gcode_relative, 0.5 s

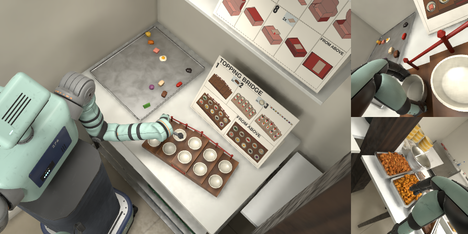R 390 -211 284, 0 0 -100, 100 0 0, 81, tips 13 -10 103, 18 89 104, 3 89 105. L 289 407 35, 0 0 -100, 43 -90 0, 47, tips 14 -8 105, 18 -68 105, 4 -67 106. Base. Camera 590 -222 1448, -18 44 -88, 90 44 3

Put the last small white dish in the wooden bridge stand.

T2 G91 G1 X0.0 Y0.0 Z0.0 A0.0 B0.0 C0.0 S61.8
T2 M100 (thumb) -1.4 10.2 0.0
T2 M100 (index) 0.2 -10.1 -0.6
T2 M100 (middle) -0.1 -12.1 0.3
